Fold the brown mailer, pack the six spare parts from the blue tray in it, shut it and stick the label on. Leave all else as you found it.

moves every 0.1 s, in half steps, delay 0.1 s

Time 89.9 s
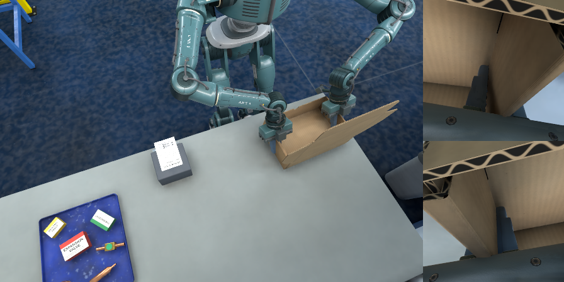C565 R556715339517590459592500538009e475648367 L619714364524589461592492539014e656645439

hold
L501546502
hold
hold
L501528502498500494522
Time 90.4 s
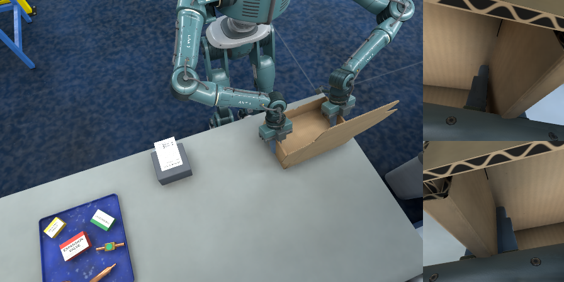C565 R556715339517590459592500538009e475648367 L619715364524589462592492539014e655645438

L501508502
L499480504
L496448508
L494410508e513458506
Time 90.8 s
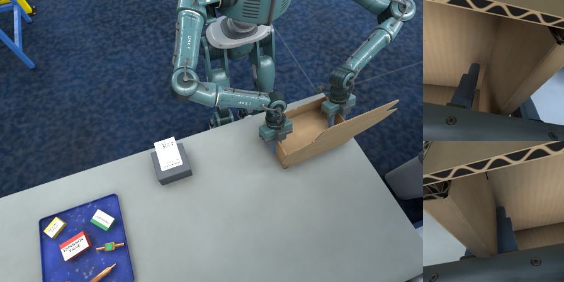C565 R556715339517590459592500538009e475648367 L619712365525589463592491539036e656645438

R501502497 L495392512499500498524e516446510
R506482511 L508394531503500501500e524448530
R512462530496498499500 L523408551504500505500e532454553
R524464560 L544436576507498508500e539464580
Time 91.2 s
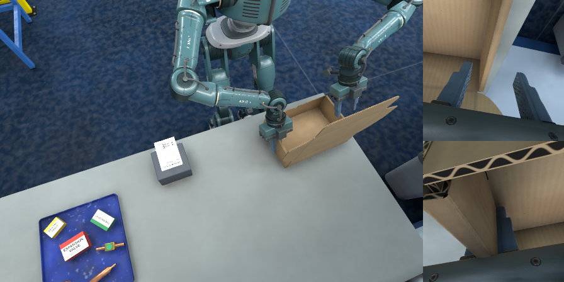C565 R558711341517589457592501539009e475647366 L621689372525589463592491539060e661633445

R532484584500496500500 L558462595511498509500
R530498587502496499500 L565478603512498511500
R525500572501496497500 L567482602513498513500
R515500541 L567480602513498513500
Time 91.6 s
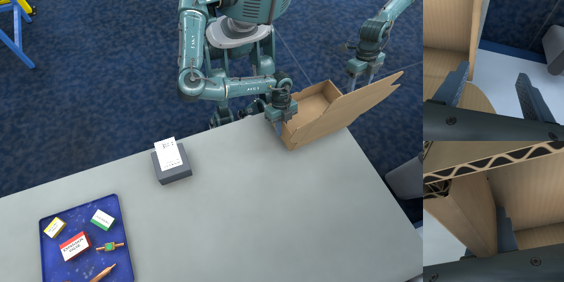C565 R564709358518589458591501541009e481649367 L634682392519594470591495540060e669629470

R505502515 L565480603512498511500
R501500502 L564480601512498511500
L560482594512500511500
L550486576509500510500
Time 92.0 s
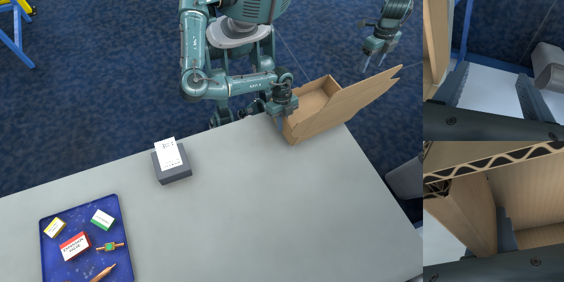C565 R564709360519589458591501542009e482649367 L648678413511597478591499541060e667628496

L536490558506498506500
L521494531
hold
L501502502502500499500
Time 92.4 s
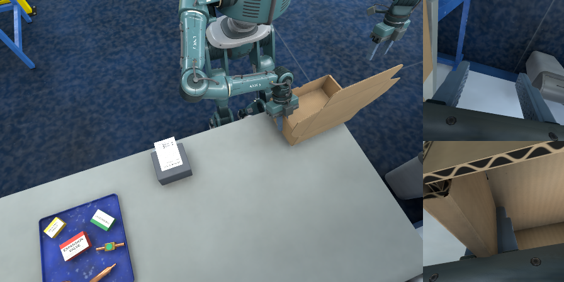C565 R564709360519589458591501542009e482649367 L653676421509598480591500541060e665627505

hold
hold
B500498500
B501495501
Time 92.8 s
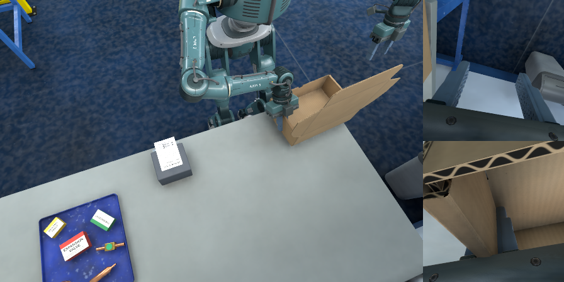C565 R564709360519589458591501542009e482649367 L652677421509598481591500541060e665627505

B502492502
L499500498 B502489503
B503485503
B504482504
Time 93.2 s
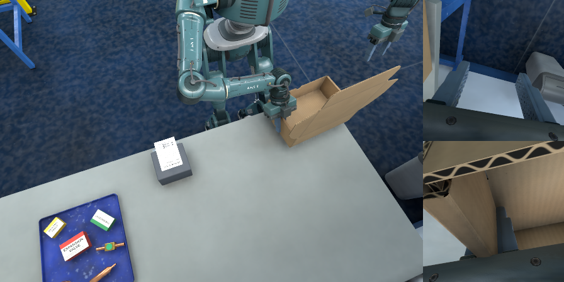C565 R561709358519589458591501542009e479649364 L649677419509598481591500542060e661627503

B504479505
B504476506
B505473506
B506471507
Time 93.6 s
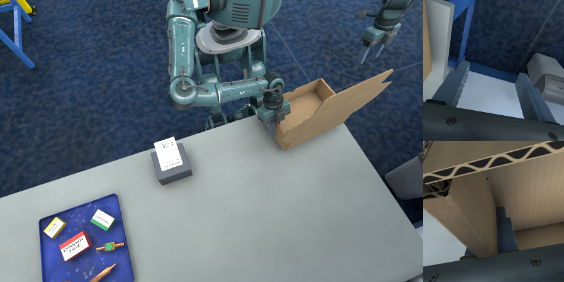C565 R554709353520589458590501544009e472649358 L641676416509598481590500543060e651627500

B507469508
B507467508
B507464508
B507463508
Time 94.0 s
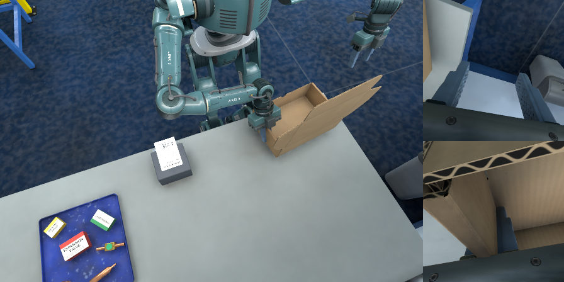C565 R545709346520589459589501546009e462649349 L630677411510598481589500545060e639627495

B508462509
B508461510
B508460510
B508460509
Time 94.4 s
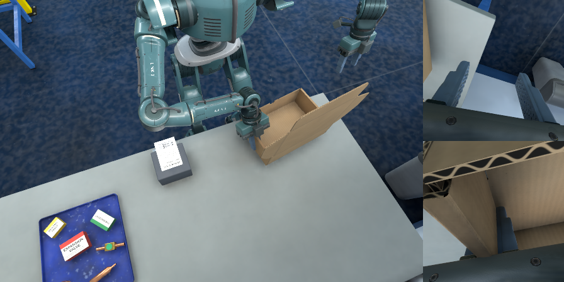C565 R534709338522589459588501548009e451649339 L618677405510598482588500548060e624627490

B508460509
B508460510
B508460510
B508460509
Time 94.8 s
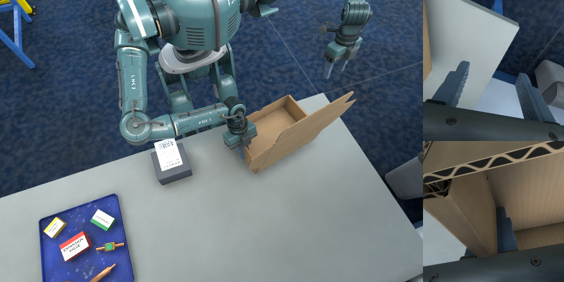C565 R523709329523589460586501551009e440649327 L605677399511598482586500550060e608627483

B508461509
B507463509
B507465508
B507467508
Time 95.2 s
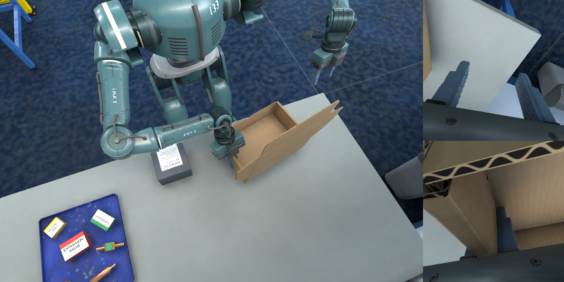C565 R513709320524589461585501553009e430649317 L593676392511598482585500553060e594627477

B507469507
B506471507
B505473506
B504476506
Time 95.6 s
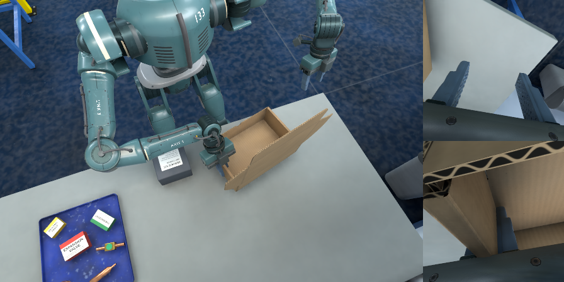C565 R506709314525589461584501554009e424649310 L584677387512598482584500554060e586627473

B504479505
B504482504
R501500502500500500500 B503485504
R500500500 B502488503
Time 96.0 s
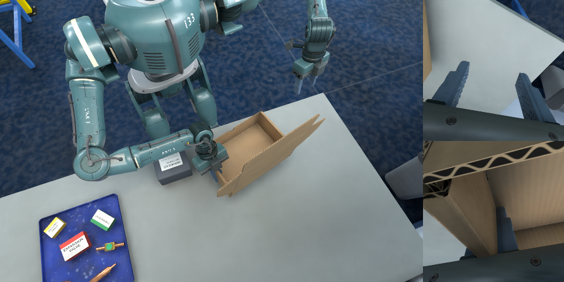C565 R500709309525589461583501556009e418649303 L577677383512598483583500555060e576627468

B502491502
B501495501
hold
hold
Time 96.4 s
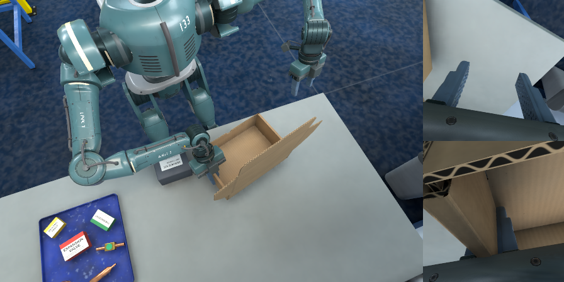C565 R498709307525589461583501556009e416649301 L576677382512598483583500556060e574627467

hold
hold
R497524499
R497542499502500499525
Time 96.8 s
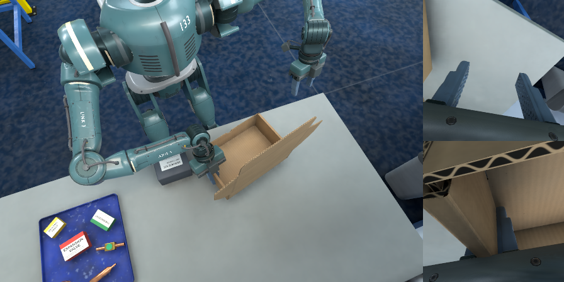C565 R498711307525589461583501556009e416650301 L576677382512598483583500556060e574627467

R497536499
hold
R497508499502498499500
hold
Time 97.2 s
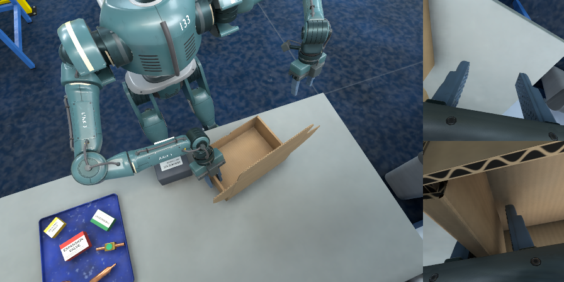C565 R498715308525589463583500556034e416652302 L576677382512598482583500556060e574627467

hold
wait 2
R497502499
R496474501
R493440504
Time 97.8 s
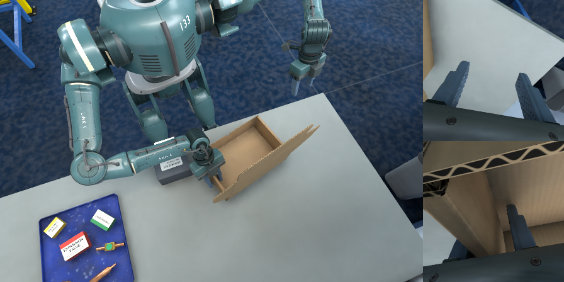C565 R498714308525590463583500556034e415652301 L576677382512598483583500556060e574627467

R492404509e498448486
R491390511
R493400511
R494426508
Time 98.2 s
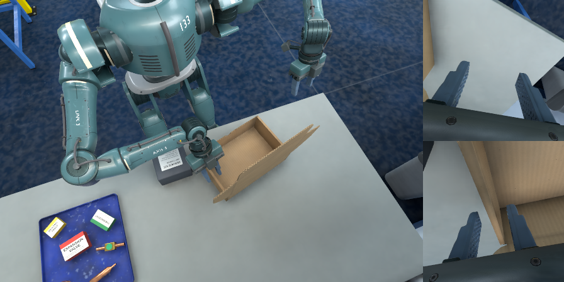C565 R497694310526589463582500557034e414641299 L576677382512598483583500556060e574627467

R497460503
hold
hold
hold
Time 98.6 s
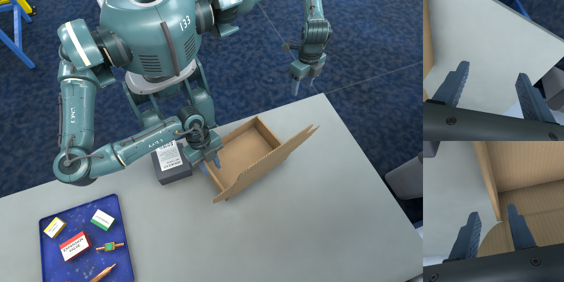C565 R496687310526589463582500557034e414639298 L576677382512598483583500556060e574627467

hold
hold
L501500502
hold
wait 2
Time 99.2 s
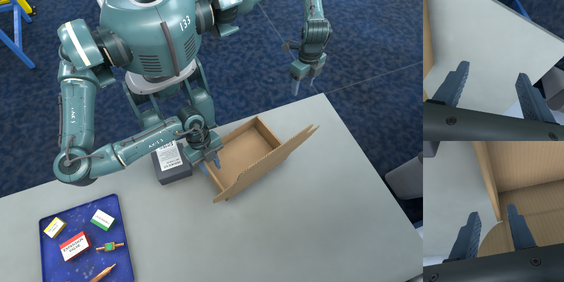C565 R496687310526589463582500557034e414639298 L576676383512598483583500556060e574627467

R470502486499490503540
R438504470499478504540
R409506454502468506540e374484501
R395508448502462506534e353478514
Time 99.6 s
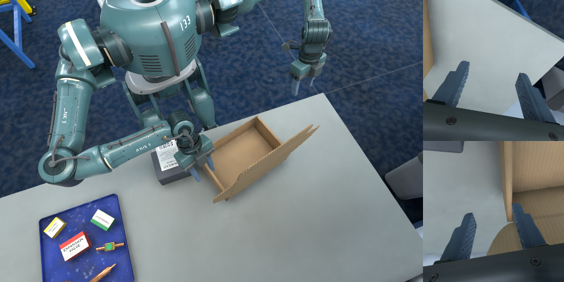C565 R485688305528590467574502567056e399637298 L576676383512598483583500556060e574627467

R387508444502460508500
R385510443502460508500
R387508442502458508500
R385510443501458508500
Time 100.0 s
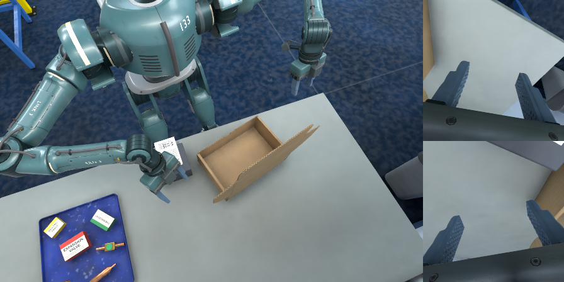C565 R461690293532592477551504586081e369634307 L576676383512598483583500556060e574627467

R385508443501458508500
R385510443501458508500
R385510443501458508500
R385510443501458508500
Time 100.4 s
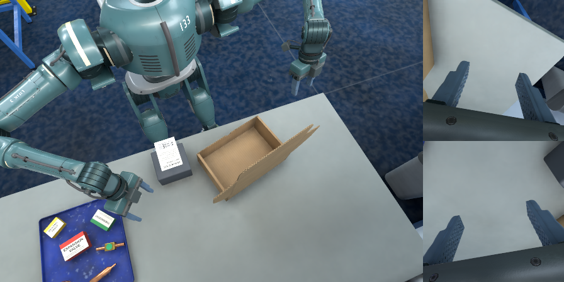C565 R437692281532594488523505597081e351631319 L576676383512598483583500556060e574627467

R385508443501458508500
R385508443501458508500
R385510443501456508500
R385510443501456508500
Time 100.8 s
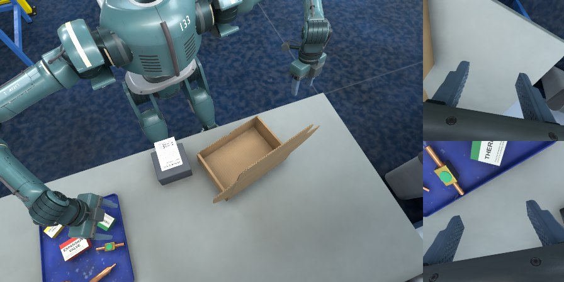C565 R415693271530595497496505600081e347631324 L576676383512598483583500556060e574627467

R387510442501458510500
R387508442501458510500e513498481
R389508443501458508500e520496477
R394508446501460508500
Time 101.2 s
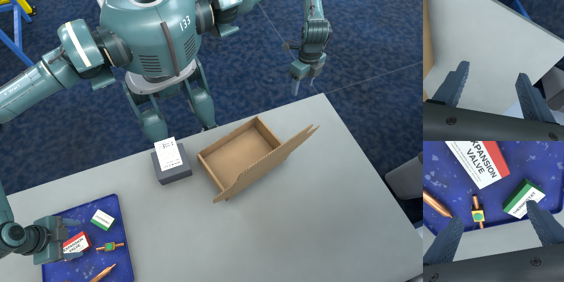C565 R391695259524597506466502594081e347631324 L576677383512598483583500556060e574627467

R410508456501466508500
R432506465500474506500
R462504481
R487502494499494503500
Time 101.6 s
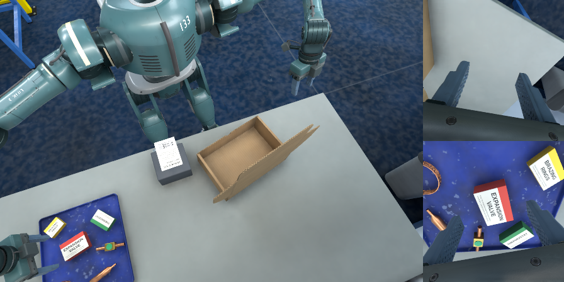C565 R373696250518598512446500584081e354632317 L576676383512598483583500556060e574627467

hold
hold
R517520507
R532542515
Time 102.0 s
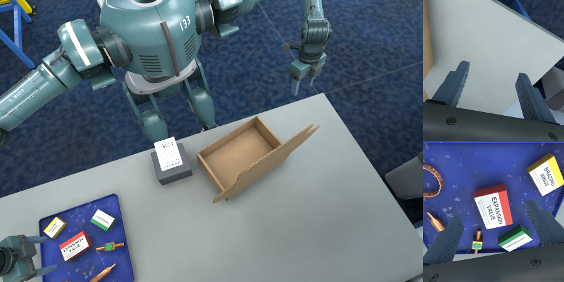C565 R374698251517598512445500584081e353632317 L576676383512598483583500556060e574627467

R540564521
R540574521500498500500
R531570517
R516556510
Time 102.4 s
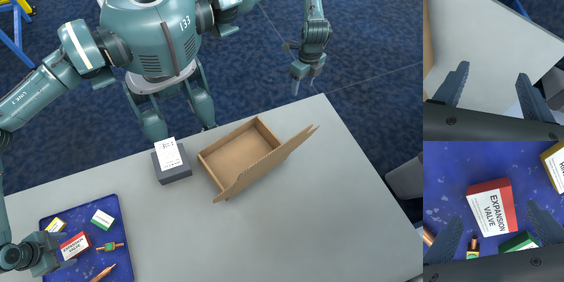C565 R382712255517598512445499583081e354636317 L576677383512598483583500556060e574627467

R506532504
hold
hold
R500500500500500500465
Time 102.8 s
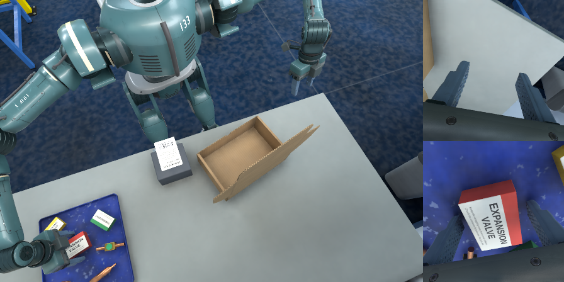C565 R383716255517598512445500583081e355637317 L576676383512598483583500556060e574627467

hold
R500500500
hold
hold
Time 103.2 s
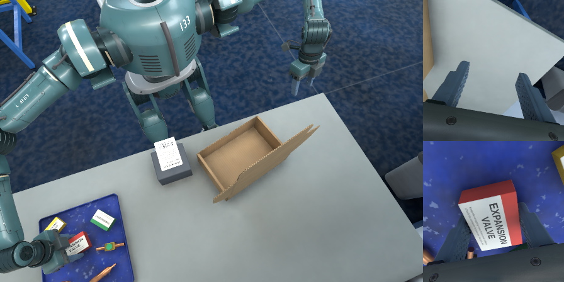C565 R383716255517598512445499583055e355637317 L576677383512598483583500556060e574627467

hold
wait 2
R500468500
R504436501500502500500
R527420512500516500500
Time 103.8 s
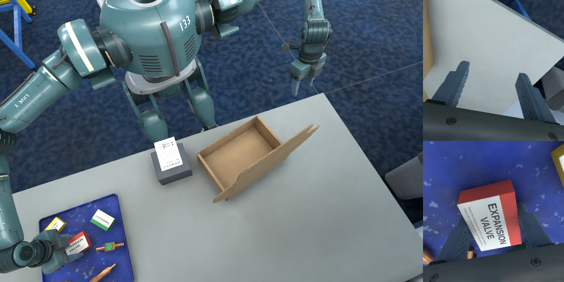C565 R383712255517598512445500583055e353635318 L576677382512598483583500556060e574627467

R560426529500530500500
R588446543500544500500
R606468554500554500500
R613482558500560500500e493490504
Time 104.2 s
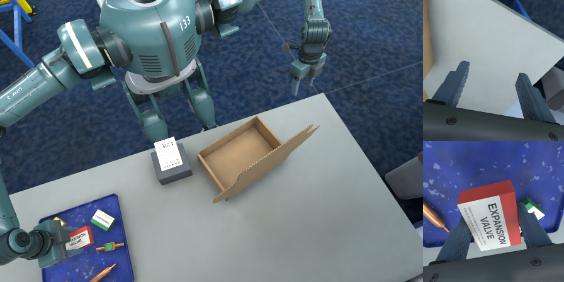C565 R396699262519598507467500594055e349632322 L576676383512598483583500556060e574627467

R615484557501560497500e504492494
R615482557501560497500
R616484559502560499500
R615484557500560500500
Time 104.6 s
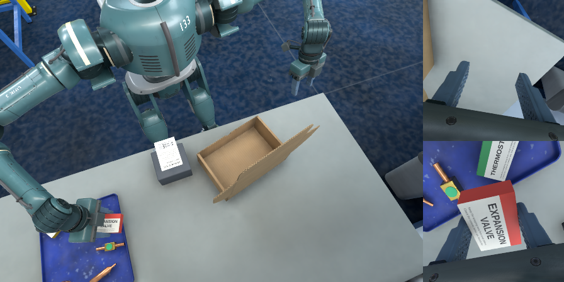C565 R421695274520598498509500600055e352631319 L576676383512598483583500556060e574627467

R613482558500560500500
R613482558502560499500e567498447
R615484557501560497500e585498443 Le500498500
R615484557500562500500
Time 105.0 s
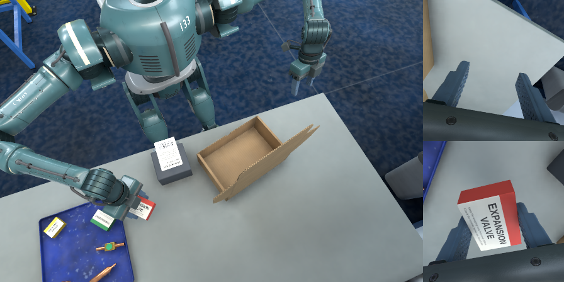C565 R445692286517598490550500587055e366631308 L576677383512598483583500556060e574628467

R613484558502560499500
R613486558501550497500
R615488557499538498500
R614494560500522500500e634502478
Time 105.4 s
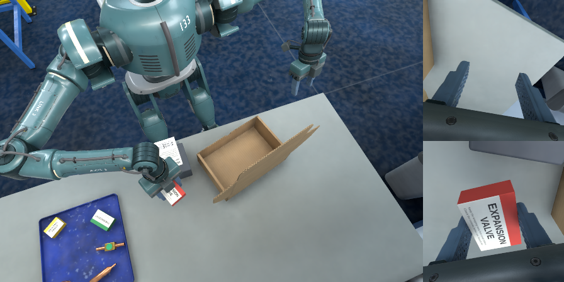C565 R466689296513598484577500564055e384632300 L576677383512598483583500556060e574627467

R615498557e631496489
R615498557
R615498557
R615496557
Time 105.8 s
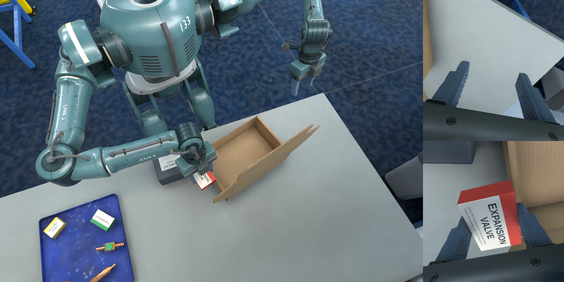C565 R493689310511598483583500556055e419633298 L576677383512598483583500556060e574628467

R613500558499500498500
R615500557e615500545
R615498557e615496555
R615498557e607496564
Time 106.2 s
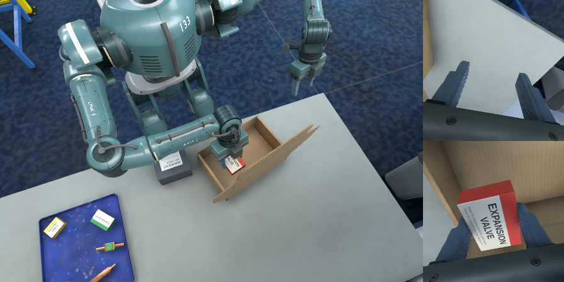C565 R518689322511598483583500556055e444633308 L576676382512598483583500556060e574627467

R612508554e602506574
R598536542e585518573
R575572530e564536568
R544598511e534550548
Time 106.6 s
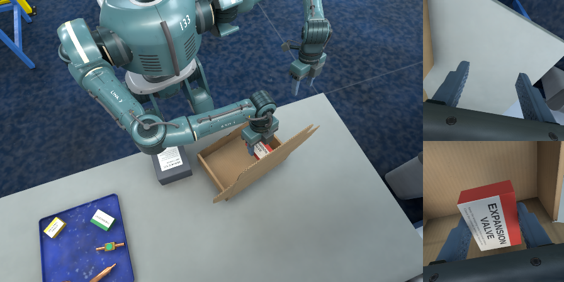C565 R539694332511598483583500556055e463637323 L576677383512598483583500556060e574627467

R518604496e514554529
R503590489e506546517
R501566491500500500510
R501534496
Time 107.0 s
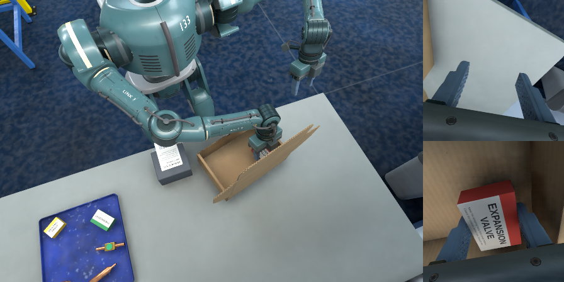C565 R544713332511598483583500556055e465646329 L576677383512598483583500556060e574627467

R499514498
hold
hold
hold
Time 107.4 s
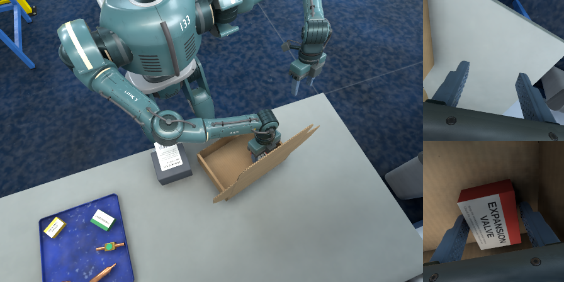C565 R544716332511598483583500556065e465647329 L576677383512598483583500556060e574627467

R497466503
R492430509
R485398511
R471388509e479438461
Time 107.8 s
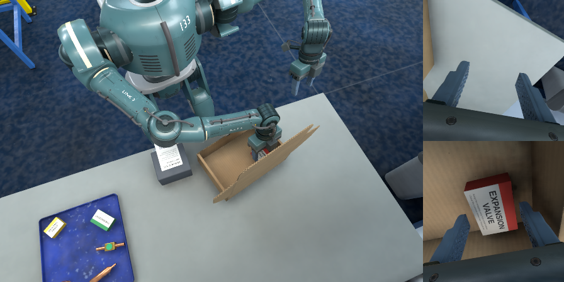C565 R543707333511598483583500556065e464644327 L576677383512598483583500556060e574627467

R441404487
R411436464
R387470444
R381490438
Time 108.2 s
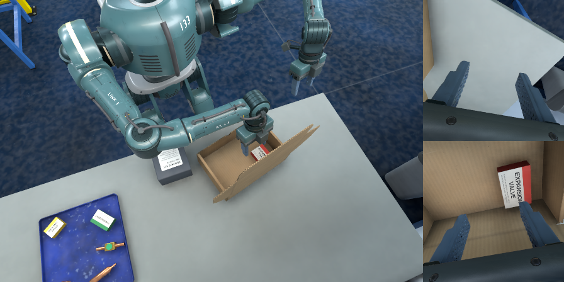C565 R526689328512598482583500556065e449634311 L576677383512598483583500556060e574627467

R378500436e380494436
R378504436e373494446
R378504434e373494459
R380504434
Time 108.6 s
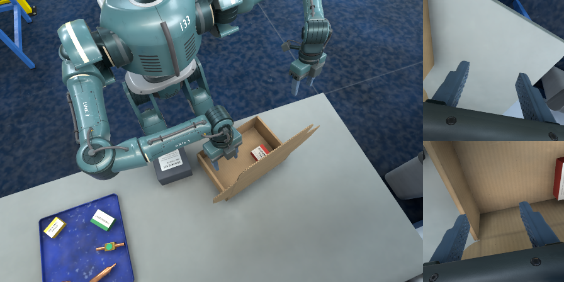C565 R501688315512598483583500556065e423633299 L576677383512598483583500556060e574627467

R380502434
R380502434501500502508
R380504434501502502500
R383506431501506502500e373494518
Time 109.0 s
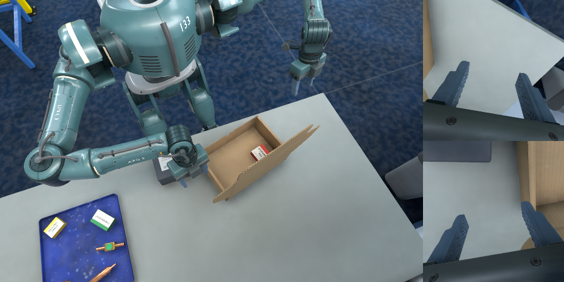C565 R479688303512598483583500556073e402633297 L576676383512598482583500556060e574628467

R386506426500512500500e383490527
R387508423500518500500e395494534
R389510422501520502500e403496538
R391510422501522502500e416494540
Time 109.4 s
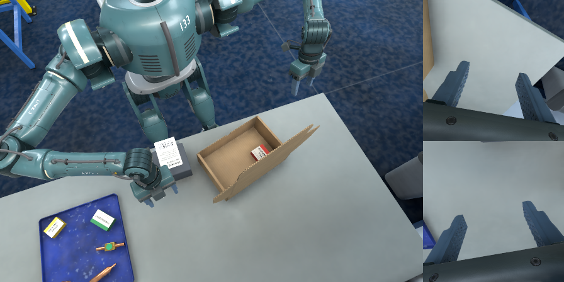C565 R452690285510598482589499546073e372632305 L576677383512598483583500556060e574628467

R391510422500522500500
R391510422500520500500
R390510420498520501500
R392510419498522501500
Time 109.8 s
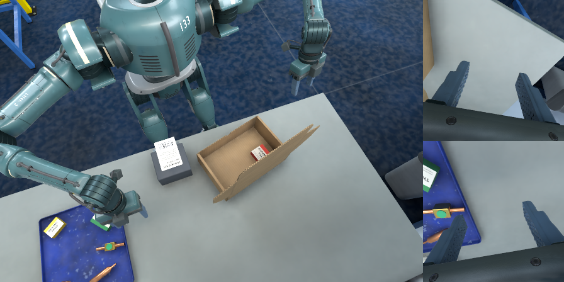C565 R431692271508598481594499534073e361631311 L576676383512598483583500556060e574628467

R393510421501522502500
R391510422501520502500
R391510422498520501500
R393508421498520501500e492494507
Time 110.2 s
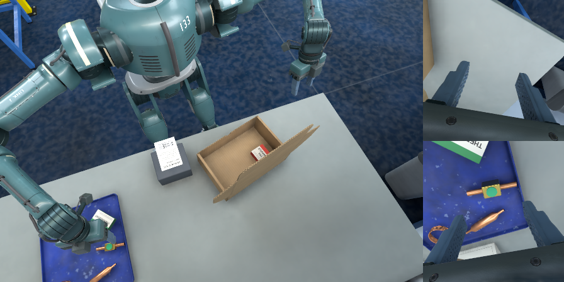C565 R405694252504598480599500517073e353632318 L576677383512598483583500556060e574628467

R393508423500520500500
R398508426500520500500
R415508437498518501500
R437506453499512503500
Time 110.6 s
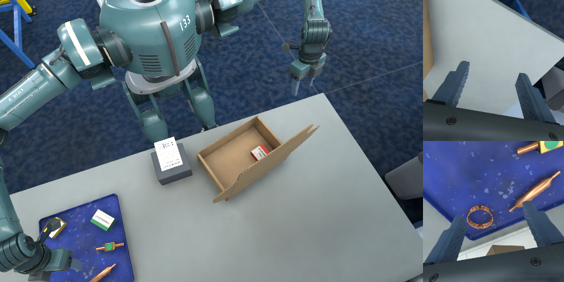C565 R384696238501598480600499503073e354632317 L576677383512598483583500556060e574627467

R467502475499506503500
R491500490
R499500498
hold
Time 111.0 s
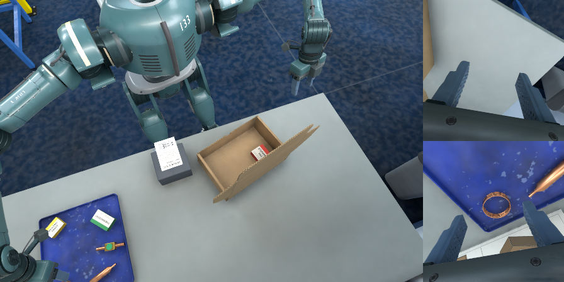C565 R380696234500598479600500501073e355632316 L576677383512598483583500556060e574627467

R501504497
R503520482
R505540465
R506562454
